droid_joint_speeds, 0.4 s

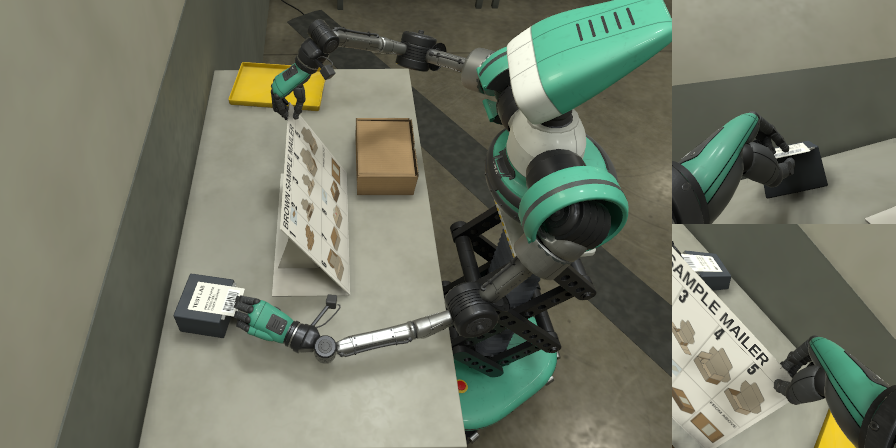R joints 75 50 -46 93 65 -87 21, 574 -252 253, -6 0 -100, 98 20 -6, 0, tips 16 38 124, 21 54 126, 5 51 124, -12 48 121, -27 51 109. L joints 35 9 4 56 111 -38 -82, 708 187 80, 65 -61 -45, -58 -2 -82, 3, tips 16 -33 123, 16 -59 123, 6 -43 73, -10 -40 65, -21 -39 59. Torso joints 292. Base. Camera 546 893 1208, -5 -63 -77, -100 8 0

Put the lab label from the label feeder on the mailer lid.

[0.00, 0.00, 0.00, 0.00, 0.00, 0.00, 0.00, 1.00, 0.000, 0.000, 0.000, 0.000, 0.000, 0.000, 0.000, 0.000, 0.000, 0.000, 0.000, 0.000, 0.000, 0.000, 0.000, 0.19, -0.05, 0.04, -0.29, 0.03, -0.05, -0.15, 0.96, 0.001, -0.018, -0.001, 0.000, 0.016, -0.001, 0.000, 0.000, -0.002, 0.000, -0.002, 0.000, 0.000, -0.002, 0.000, 0.000, 0.000, 0.000, 0.000]
